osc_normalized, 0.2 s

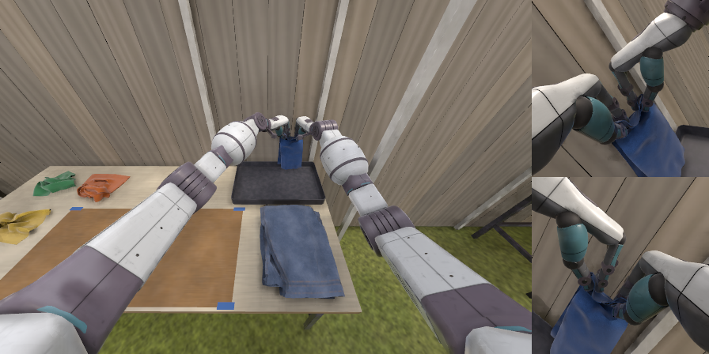R 1012 -177 1061, 49 13 -86, 84 21 50, 0, tips 20 42 154, 27 62 154, 7 63 156. L 1011 -109 1061, 37 -34 -87, -64 58 -50, 0, tips 20 -48 154, 32 -65 156, 6 -65 155. Base. Head 0 42. Camera 120 0 1549, 74 0 -67, 0 -100 0

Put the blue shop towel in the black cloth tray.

[-0.016, 0.001, -0.061, 0.000, 0.000, 0.000, 0.99, 0.000, 0.000, 0.000, 0.000, 0.000, 0.000, 0.000, 0.000, 0.000, -0.013, 0.005, -0.060, 0.000, 0.000, 0.000, 1.00, 0.000, 0.000, 0.000, 0.000, 0.000, 0.000, 0.000, 0.000, 0.000, 0.000, 0.000, 0.000, 0.000, 0.000]
